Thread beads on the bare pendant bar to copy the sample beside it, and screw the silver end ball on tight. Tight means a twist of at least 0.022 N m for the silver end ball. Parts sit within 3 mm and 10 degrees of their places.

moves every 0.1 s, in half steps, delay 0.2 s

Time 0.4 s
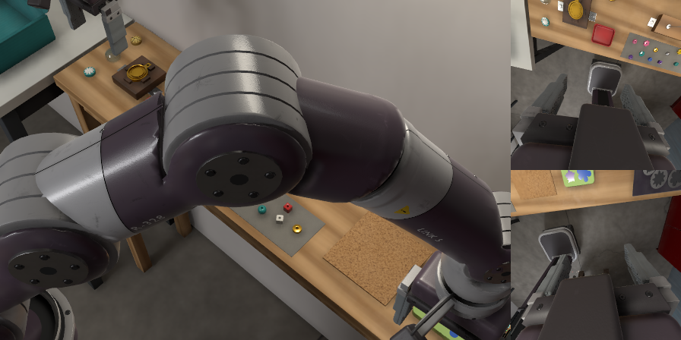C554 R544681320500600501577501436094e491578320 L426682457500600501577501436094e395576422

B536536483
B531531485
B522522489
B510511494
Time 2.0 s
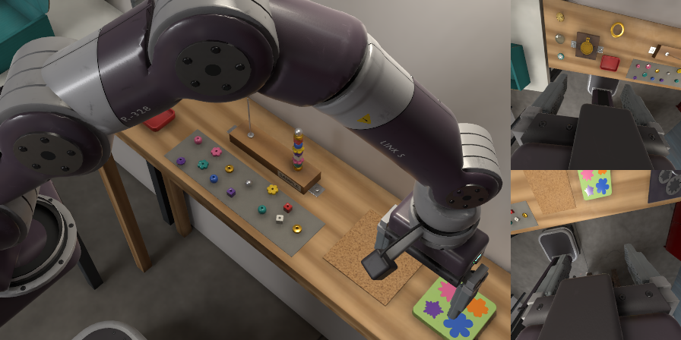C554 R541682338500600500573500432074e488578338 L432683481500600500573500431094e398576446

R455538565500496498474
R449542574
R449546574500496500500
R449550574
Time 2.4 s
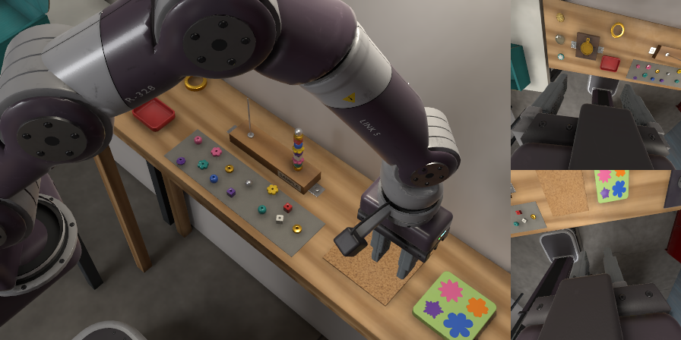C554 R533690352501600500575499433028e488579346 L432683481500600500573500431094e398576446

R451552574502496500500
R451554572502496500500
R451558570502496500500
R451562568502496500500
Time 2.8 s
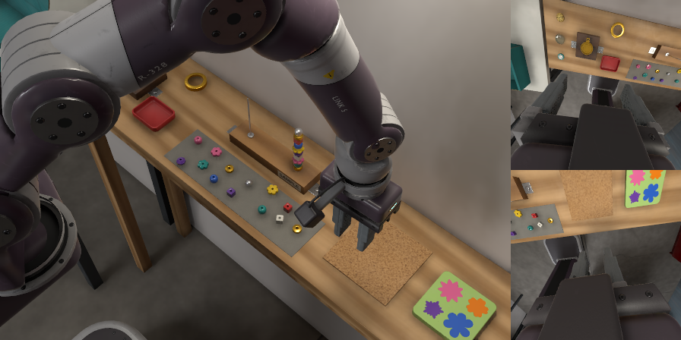C554 R523702368500600499577499436028e488584358 L432683481500600500573500431094e398576446

R453564566502496500500
R457566565502496500500
R461570563502496500500
R464574557502496500500
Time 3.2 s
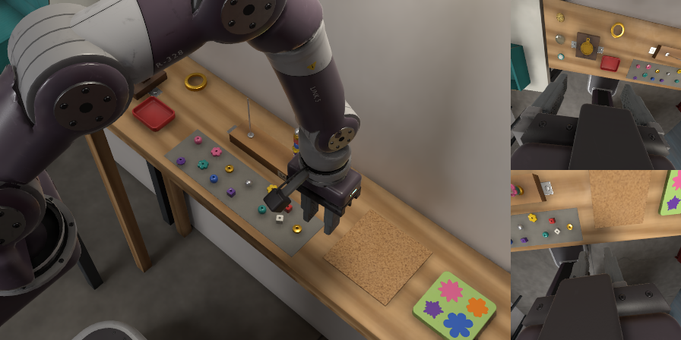C554 R513716383500600500578499438028e489595371 L432683481500600500573500431094e398576446

R469574548502496500500
R480564534502496500500
R489548517502496500500
R494526506
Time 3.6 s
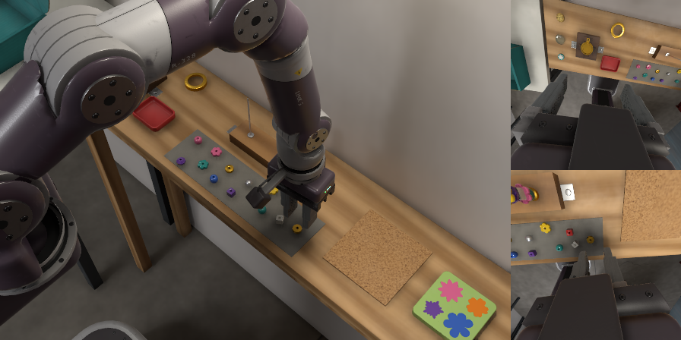C554 R507732393500600500580500440028e488609381 L432683481500600500573500431094e398576446

R498508500
hold
hold
hold
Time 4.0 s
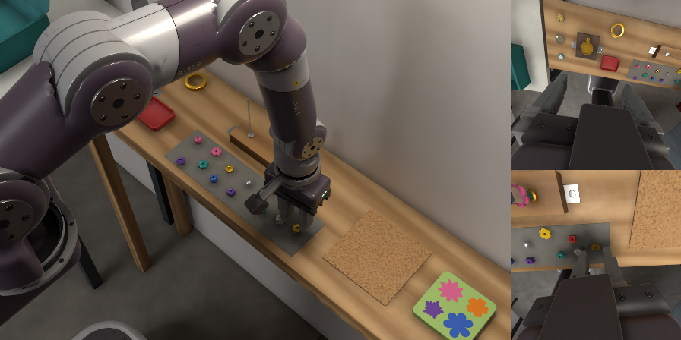C554 R507736394500600500581500441028e488612382 L432683481500600500573500431094e398576446

hold
hold
R498496498
hold
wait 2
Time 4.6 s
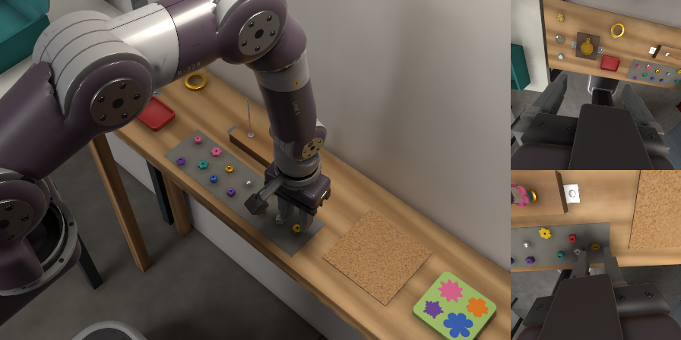C554 R506736394500600500581500441028e488612382 L432683481500600500573500431094e398576446

R498512502
R500526504
R498530502
R498528500
R498520500
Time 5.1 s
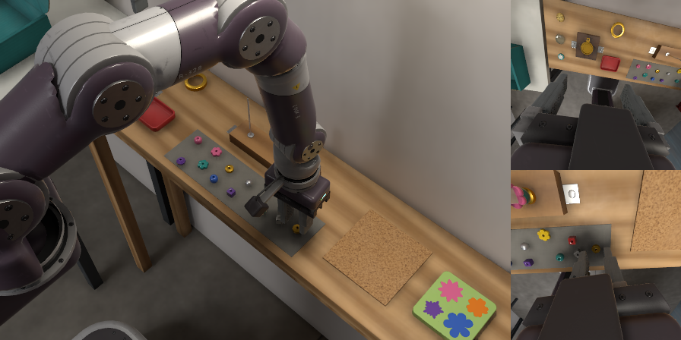C554 R507739395500600500581500441028e489616382 L432683481500600500573500431094e398576446

R498510498
R498502498
R498500498
hold
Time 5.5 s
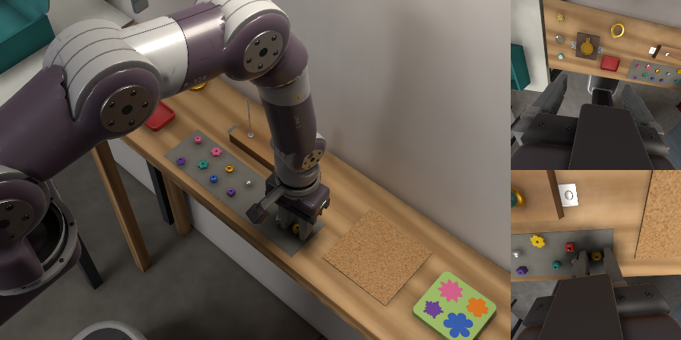C554 R507743395500600500581500441028e489619383 L432683481500600500573500431094e398576446

R498498500500500500472
hold
hold
hold
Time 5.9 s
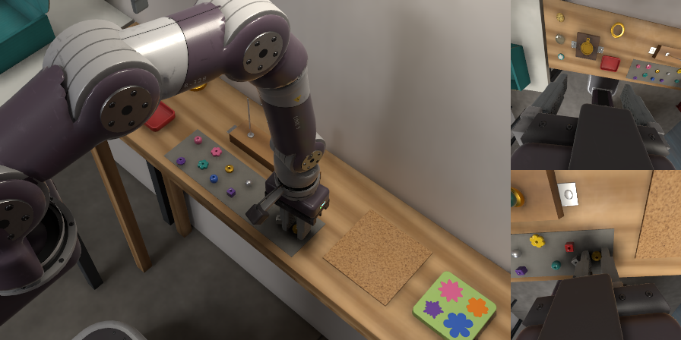C554 R506744395500600500581500441016e489619383 L432683481500600500573500431094e398576446

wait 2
R498480500
R494458506
R486438527
R477424548498500500500
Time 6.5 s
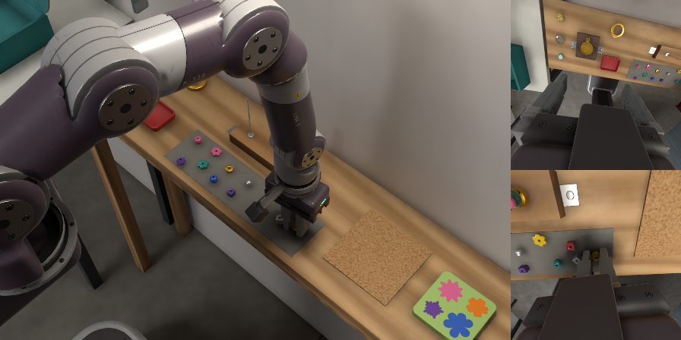C554 R506739396500600501581500441016e488615383 L432683481500600500573500431094e398576446

R473422564
R467428575
R466434579
R466438581
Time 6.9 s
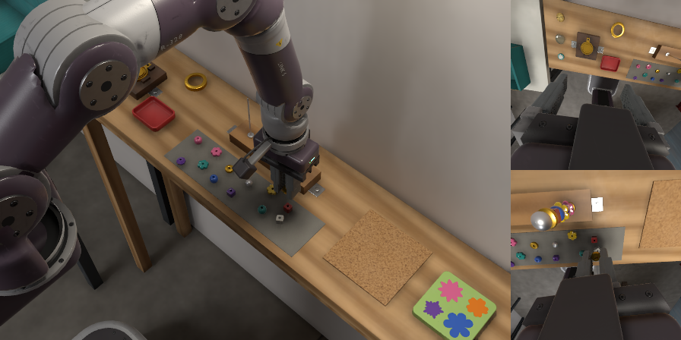C554 R501724409501600499581499441016e479602389 L432683481500600500573500431094e398576446

R464444585
R460452587
R461458591
R461464591
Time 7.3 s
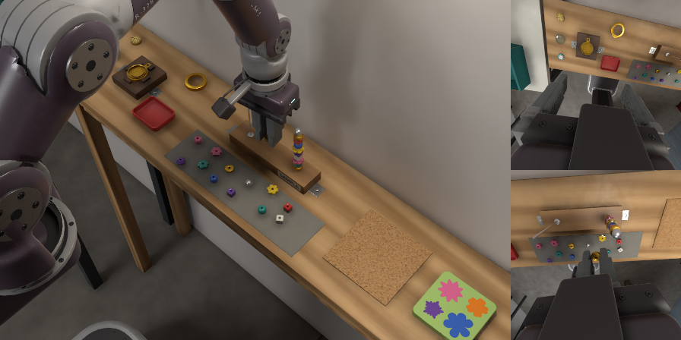C554 R493712427501600499581499441016e469597396 L432683481500600500573500431094e398576446

R465476575
R474490554
R486496527
hold
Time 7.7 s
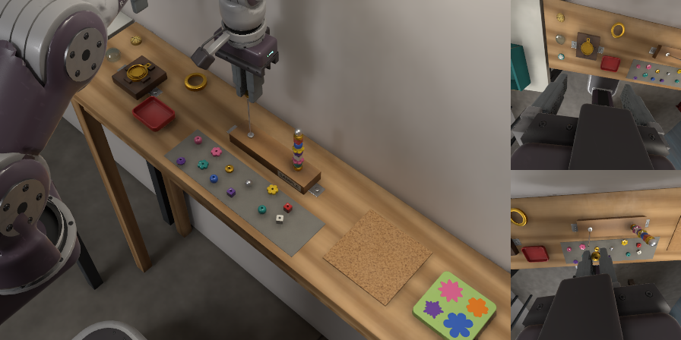C554 R486707444500600499581499441016e462599402 L432683481500600500573500431094e398576446

hold
hold
hold
hold
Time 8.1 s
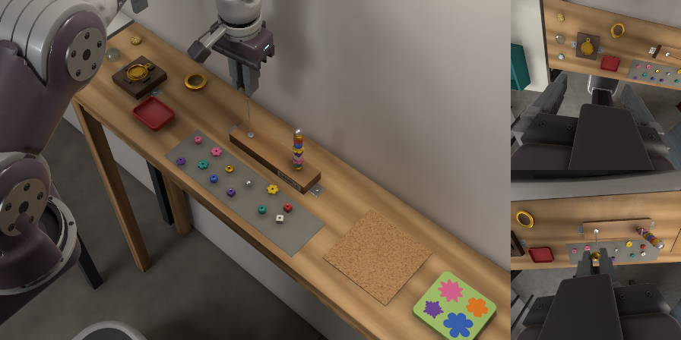C554 R486706445500600500581500441016e462599403 L432683481500600500573500431094e398576446

R500510498
R500520498
R502520496502500500500
R502514496
hold
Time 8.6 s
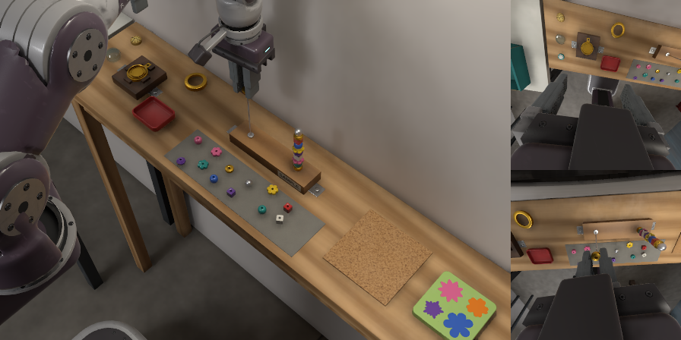C554 R486709445500600499581500441016e463602403 L432683481500600500573500431094e398576446

R498500498
hold
hold
R500500498
R500504496
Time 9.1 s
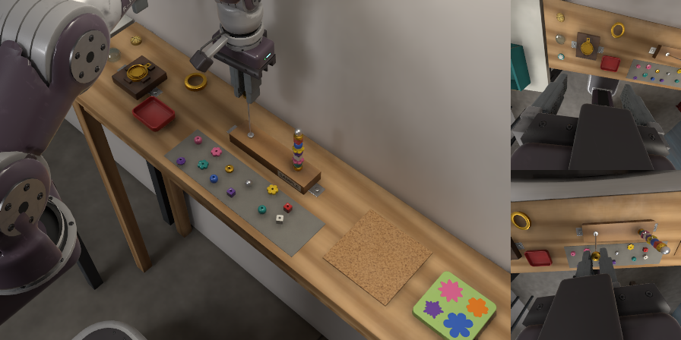C554 R486711445500600500581500441016e463602403 L432683481500600500573500431094e398576446

R500504496
R500504496
R500504498
R498506498
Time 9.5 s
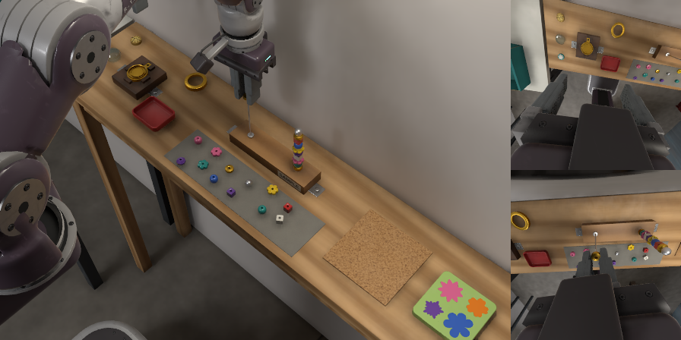C554 R486712445500600500581500441016e463603404 L432683481500600500573500431094e398576446

R498504498
hold
hold
R500514498
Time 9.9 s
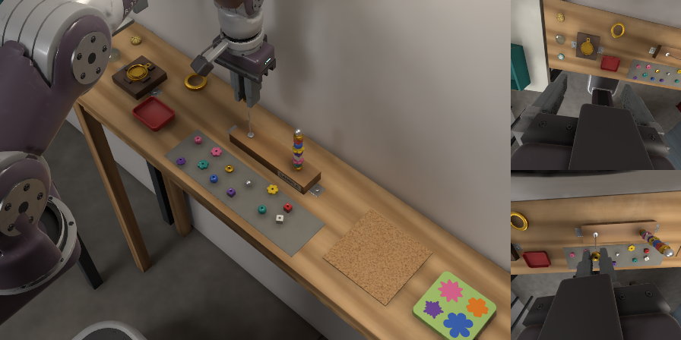C554 R486713445500600500581500441016e463604404 L432683481500600500573500431094e398576446

R498530498
R500542498
R500546498
R500548498
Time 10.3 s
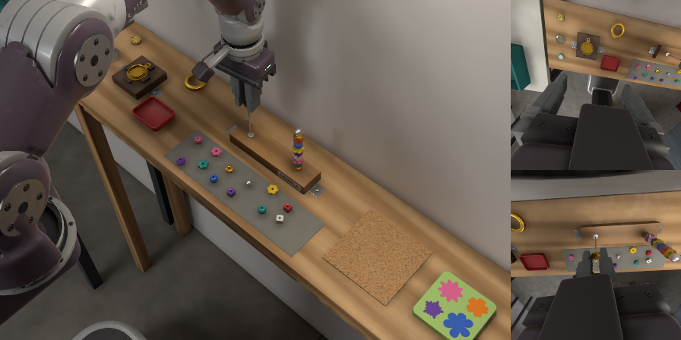C554 R486719445500600500581500441016e464609405 L432683481500600500573500431094e398576446

R498548498
R498544498
R498536498500500498515
R500520498500500500512
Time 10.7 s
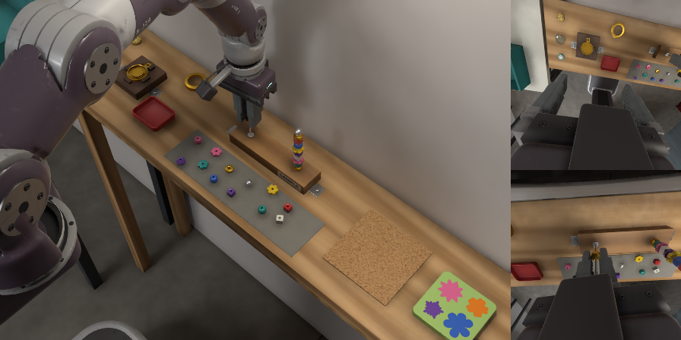C554 R486730445500600500581500441016e465618407 L432683481500600500573500431094e398576446

hold
hold
hold
R498498498
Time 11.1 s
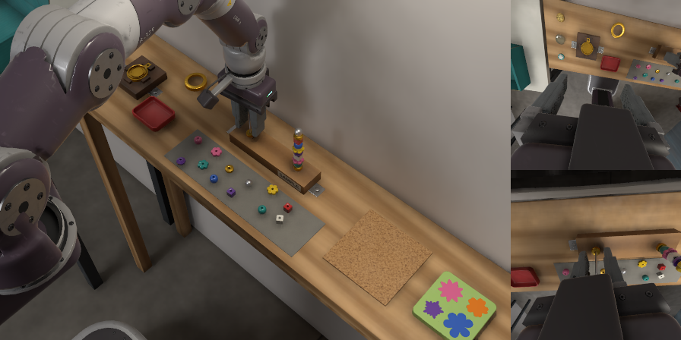C554 R486733445500600500581500441028e465621407 L432683481500600500573500431094e398576446

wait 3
R493496482
R489492463
R493490436502502498500
R500492414500506500500
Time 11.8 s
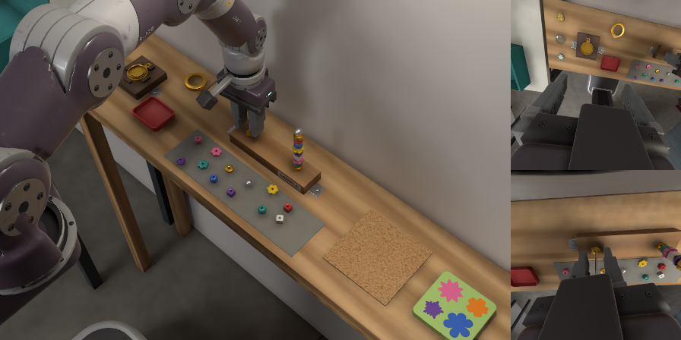C554 R485733442500600500581500441028e465618406 L432683481500600500573500431094e398576446

R509496401500508500500
R517502399500510500500
R525510398498510500500
R527514406498508500500
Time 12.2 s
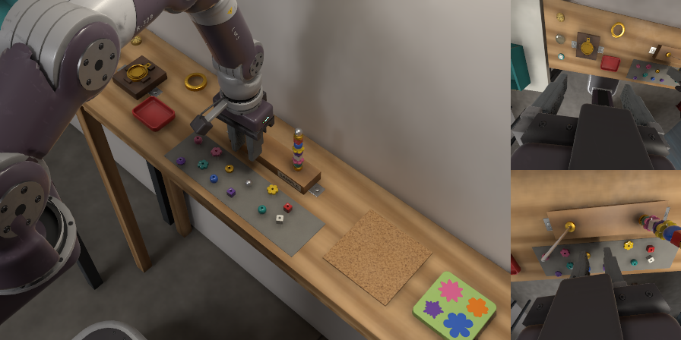C554 R486732424501600501578500438028e470610399 L432683481500600500573500431094e398576446

R521518428498508500500
R515520453498508500500e531514486 Le502504502
R506512477
R500504494500502500500
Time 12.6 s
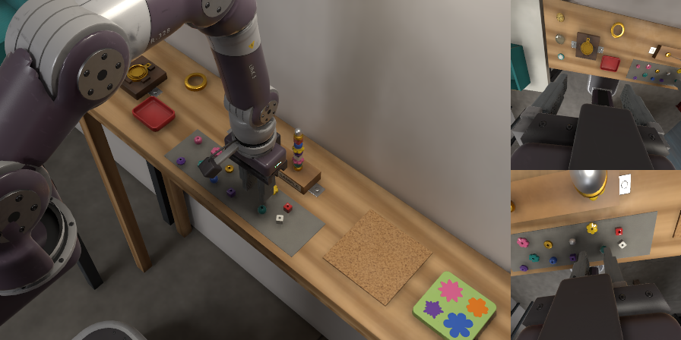C554 R491735407500600500574500432028e479611393 L432683481500600500573500431094e398576446

hold
R500498498
hold
hold
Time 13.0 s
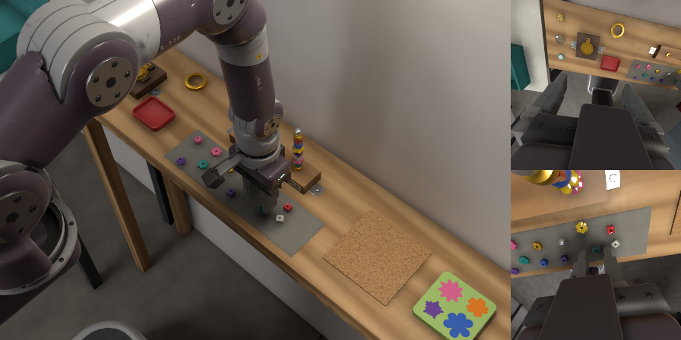C554 R492736405500600500573500431028e479611392 L432683481500600500573500431094e398576446

hold
R498510500
R496522500
R496528498
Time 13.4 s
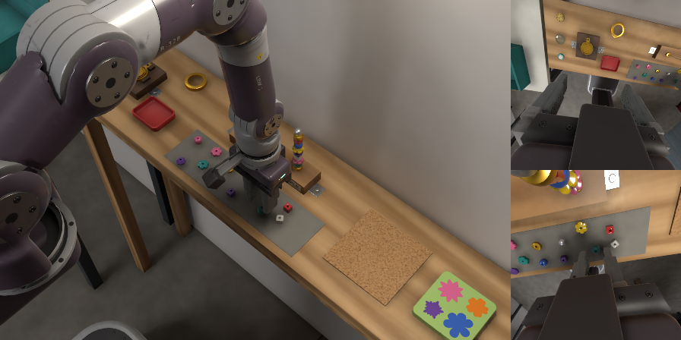C554 R492737405500600500573500431028e479612393 L432683481500600500573500431094e398576446

R498526496
R498518496
R498510496
hold
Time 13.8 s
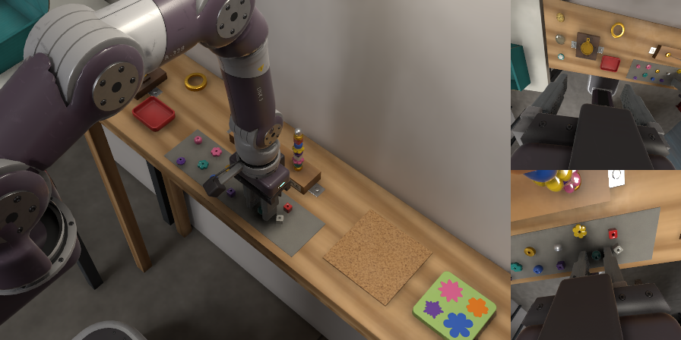C554 R491743405500600500573500431028e480618393 L432683481500600500573500431094e398576446

hold
R500498500500500498472
hold
R498498498500500500500
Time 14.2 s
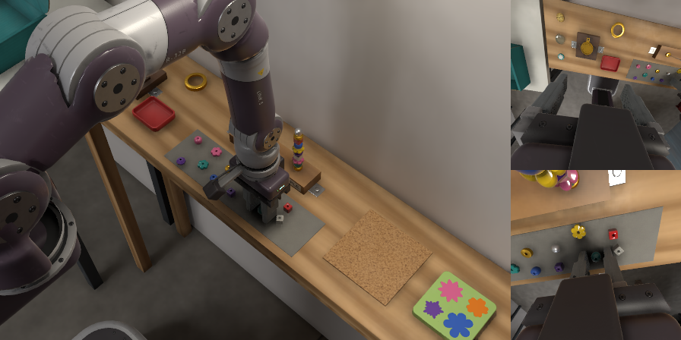C554 R491744405500600500573500431017e480618393 L432683481500600500573500431094e398576446

hold
hold
hold
R498480504
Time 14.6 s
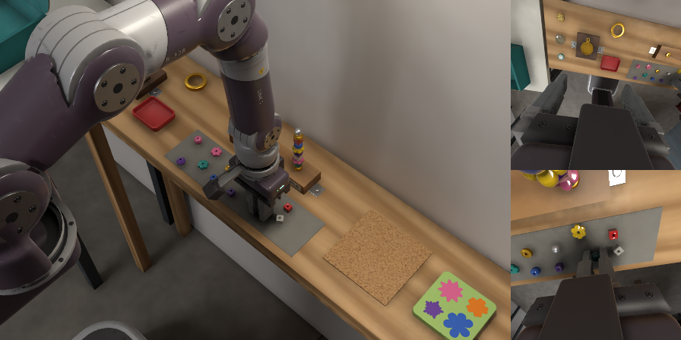C554 R491744405500600500573500431014e480618393 L432683481500600500573500431094e398576446

R499458510
R494432525
R491416543
R490414559
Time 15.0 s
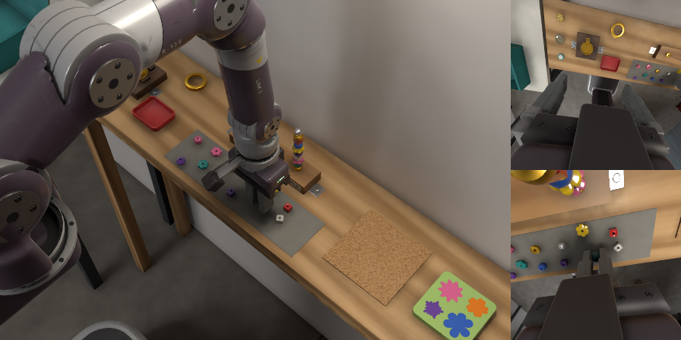C554 R491735408501600500573500431014e478610394 L432683481500600500573500431094e398576446

R489418569
R487426575
R488432581
R488438589
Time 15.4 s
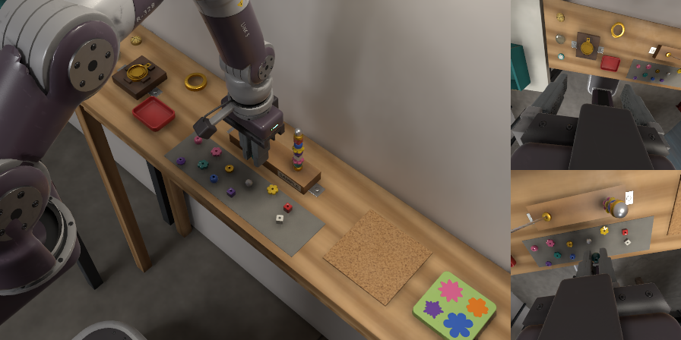C554 R489718422501600500573499431014e469598397 L432683481500600500573500431094e398576446

R486446589
R487466575
R490484555
R494492529
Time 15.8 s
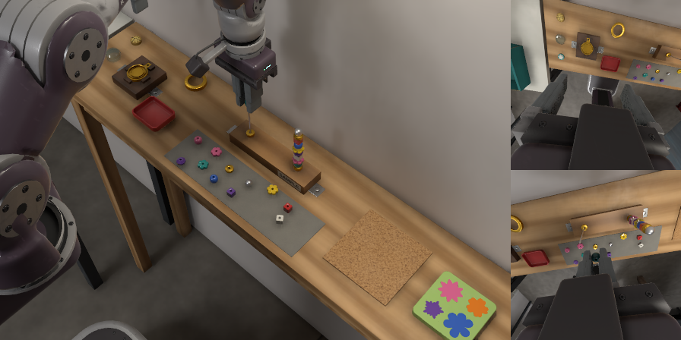C554 R487707441500600499573499431014e463597401 L432683481500600500573500431094e398576446

R499496508
hold
hold
hold
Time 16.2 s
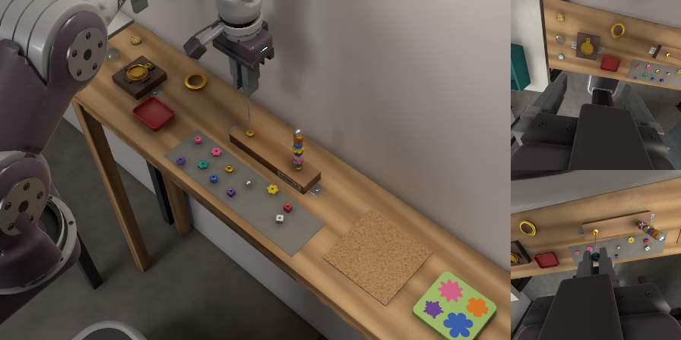C554 R486706445500600500573500431014e462598403 L432683481500600500573500431094e398576446

hold
R500512498
R500522498
R500522498
R500514498
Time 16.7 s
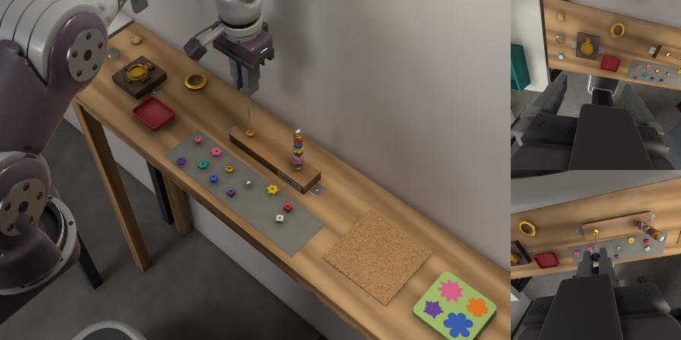C554 R486708445500600500573500431014e463600403 L432683481500600500573500431094e398576446

R500510496
R500508496
R498508498
R498508498
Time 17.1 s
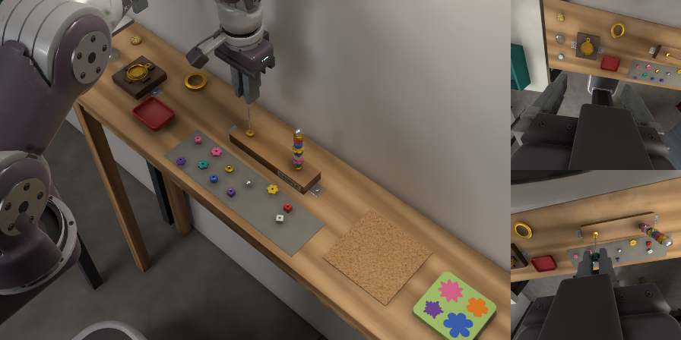C554 R486712444500600500573500431014e463603404 L432683481500600500573500431094e398576446

hold
hold
hold
hold
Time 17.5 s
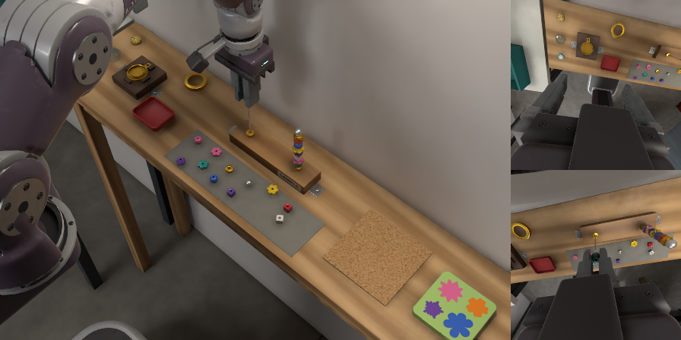C554 R486713444500600500573500431014e463604404 L432683481500600500573500431094e398576446

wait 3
R500514498
R500530498
R500542498
R500546500
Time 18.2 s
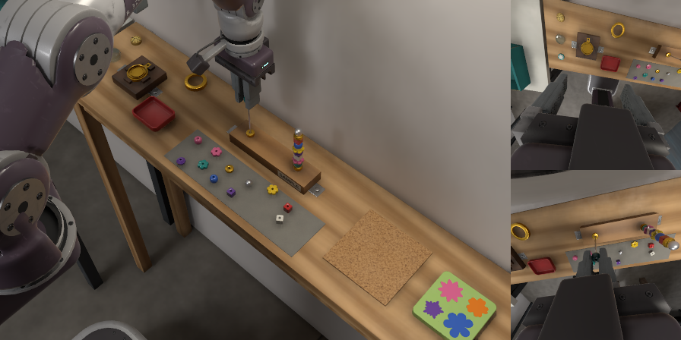C554 R486717444500600500573500431014e464607405 L432683481500600500573500431094e398576446

R498548500
R498548498502500500500
R498542498
R500534496502500500515
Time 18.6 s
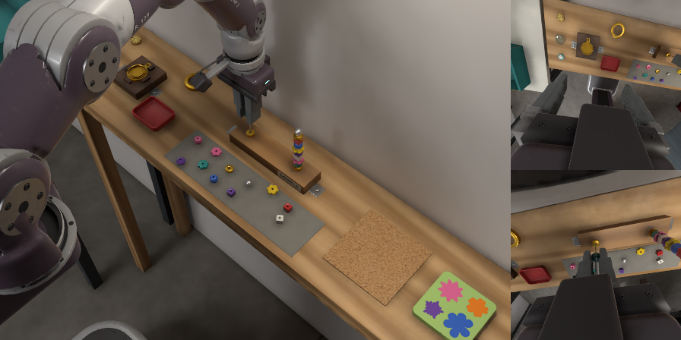C554 R486728445500600500573500431014e464616407 L432683481500600500573500431094e398576446

R500520496500500500514
hold
hold
hold
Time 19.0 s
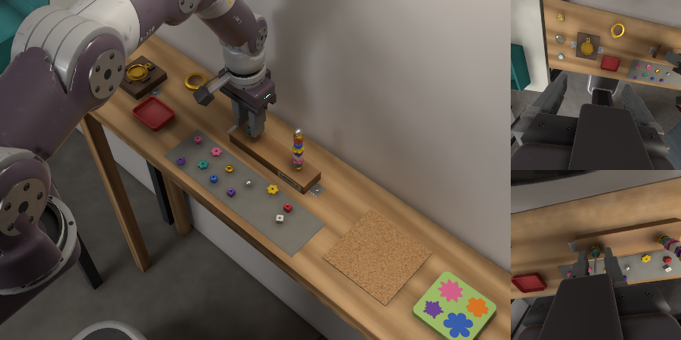C554 R486733445500600500573500431028e465621407 L432683481500600500573500431094e398576446

hold
R487496487
R470494476502498500500
R442496472500488500500
R422500474500478500500
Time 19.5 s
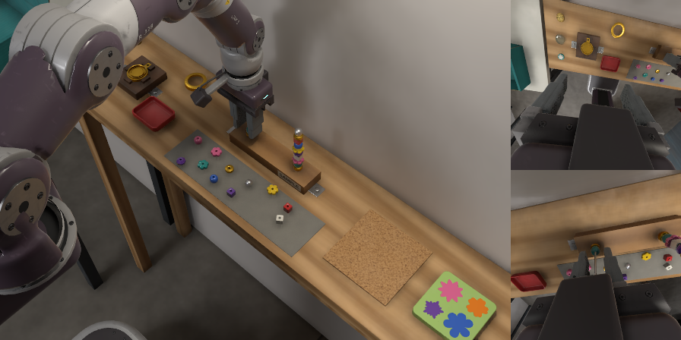C554 R483732442500600500573500432028e464618407 L432683481500600500573500431094e398576446

R433512483500472500500
R459524493500472500500
R482518497
R496504498500494500500
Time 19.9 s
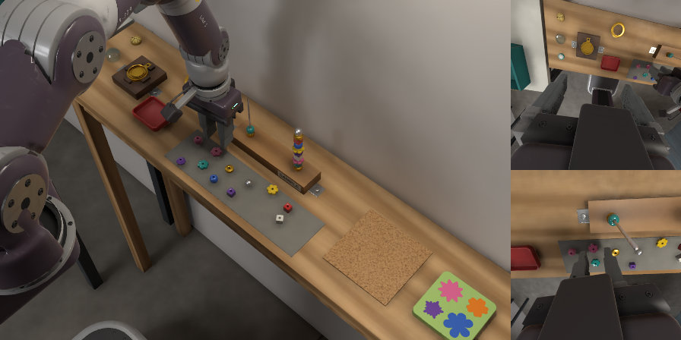C554 R470735439501600500585500447028e457616409 L431683481500600500573500431094e398576446

hold
hold
R500512498
R500526498500498502500
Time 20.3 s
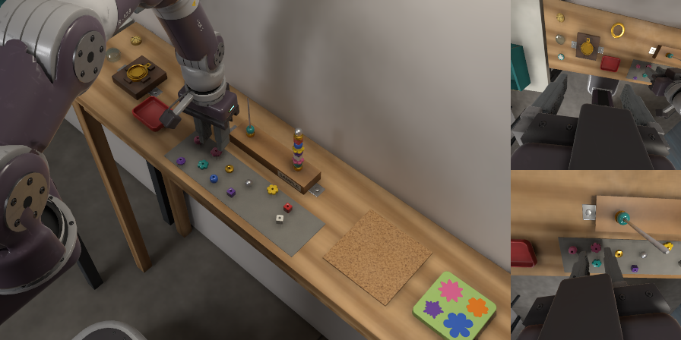C554 R470736439500600500586500449028e457616410 L432683481500600500573500431094e398576446

R500530496
R500526498
R500518498
R500508498
